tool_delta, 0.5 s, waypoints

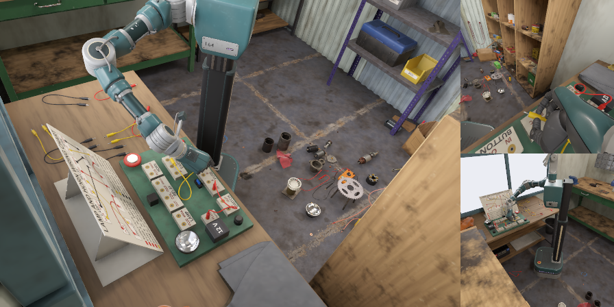R 29 942 789, 17 89 42, 93 0 -38, 1, tips 17 35 106, 19 56 108, 7 45 63, -10 43 56, -22 42 51. Base. Camera 1791, 10 74 67, 99 -14 0

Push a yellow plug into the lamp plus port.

R503502463503485492499t501506497i501492497m500499500r500500500l501499501 B500500500
